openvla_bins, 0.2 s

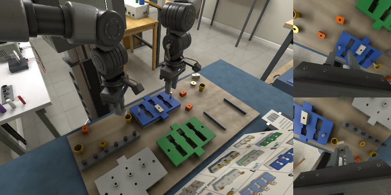R -95 41 566, 1 71 71, -28 68 -68, 19. L 103 -38 678, 1 71 71, -66 54 -53, 35. Camera 554, -1 -71 -71

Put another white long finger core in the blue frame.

162 116 136 129 167 167 0 151 107 145 127 109 109 82
